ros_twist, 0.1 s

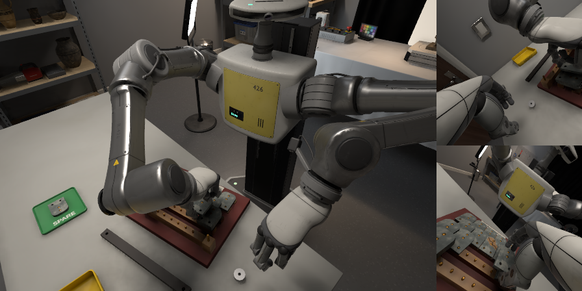R 511 122 88, -7 -2 -100, -99 -13 7, 53, tips 13 16 134, 26 85 136, 7 85 136, -10 44 66. L 527 330 127, 0 0 -100, -97 23 0, 35, tips 14 -25 134, 25 -76 135, 7 -77 135, -11 -43 71. Base. Camera 772 408 589, -58 -50 -64, -63 78 -4

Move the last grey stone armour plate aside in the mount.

right_twist: {linear: {x: 0.005, y: 0.083, z: -0.020}, angular: {x: 0.02, y: 0.16, z: -0.03}}
right_gripper: {position: 0.039}
right_thumb: {thumb_x: 0.000, thumb_y: 0.000, thumb_z: 0.000}
right_index: {index_x: 0.000, index_y: 0.000, index_z: 0.000}
right_middle: {middle_x: 0.000, middle_y: 0.000, middle_z: 0.000}
right_ring: {ring_x: 0.000, ring_y: 0.000, ring_z: 0.000}
left_twist: {linear: {x: 0.000, y: 0.000, z: 0.000}, angular: {x: 0.00, y: 0.00, z: 0.00}}
left_gripper: {position: 0.036}
left_thumb: {thumb_x: 0.000, thumb_y: 0.000, thumb_z: 0.000}
left_index: {index_x: 0.000, index_y: 0.000, index_z: 0.000}
left_middle: {middle_x: 0.000, middle_y: 0.000, middle_z: 0.000}
left_ring: {ring_x: 0.000, ring_y: 0.000, ring_z: 0.000}
cmd_vel: {linear: {x: 0.000, y: 0.000}, angular: {z: 0.00}}
